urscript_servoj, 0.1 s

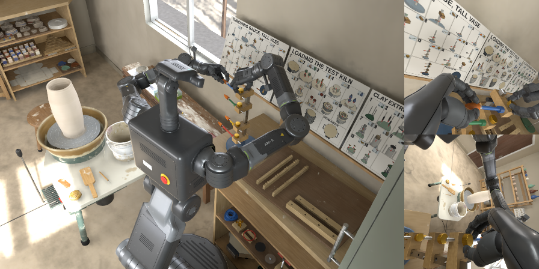R joints 94 18 -66 77 118 -81 -80, 465 49 392, 32 31 -89, -70 71 -1, 18, tips 14 31 124, 23 65 125, 6 63 125, -10 40 63, -21 39 57. L joints 58 60 -46 95 128 -48 27, 498 178 365, -22 -93 -31, -97 23 0, 8, tips 14 -36 124, 23 -57 126, 6 -59 125, -10 -43 56, -22 -41 51. Torso joints 383. Base. Camera -620 -736 1315, 54 51 -67, 69 -73 0
servoj([1.6476, 0.3106, -1.1597, 1.3429, 2.0537, -1.4203, -1.3879]) # right
rq_move(206) # right
set_thumb([0.014, 0.031, 0.124]) # right
set_index([0.023, 0.065, 0.125]) # right
set_middle([0.006, 0.063, 0.125]) # right
set_ring([-0.010, 0.040, 0.063]) # right
set_little([-0.021, 0.039, 0.057]) # right
servoj([1.0137, 1.0442, -0.8046, 1.6577, 2.2357, -0.8407, 0.4666]) # left
rq_move(235) # left
set_thumb([0.014, -0.036, 0.124]) # left
set_index([0.023, -0.057, 0.126]) # left
set_middle([0.006, -0.059, 0.125]) # left
set_ring([-0.010, -0.043, 0.056]) # left
set_little([-0.022, -0.041, 0.051]) # left
set_torso([0.383])
set_base([0.000, 0.000, 0.0000])

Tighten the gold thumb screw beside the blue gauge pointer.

servoj([1.7123, 0.4046, -1.2594, 1.5641, 1.8804, -1.1782, -0.9408]) # right
rq_move(247) # right
set_thumb([0.016, 0.041, 0.121]) # right
set_index([0.023, 0.060, 0.124]) # right
set_middle([0.006, 0.058, 0.123]) # right
set_ring([-0.010, 0.040, 0.060]) # right
set_little([-0.020, 0.041, 0.055]) # right
servoj([1.0148, 1.0441, -0.8047, 1.6572, 2.2357, -0.8418, 0.4672]) # left
rq_move(255) # left
set_thumb([0.016, -0.048, 0.121]) # left
set_index([0.022, -0.050, 0.123]) # left
set_middle([0.006, -0.054, 0.122]) # left
set_ring([-0.010, -0.043, 0.055]) # left
set_little([-0.022, -0.042, 0.051]) # left
set_base([0.000, 0.000, 0.0002])
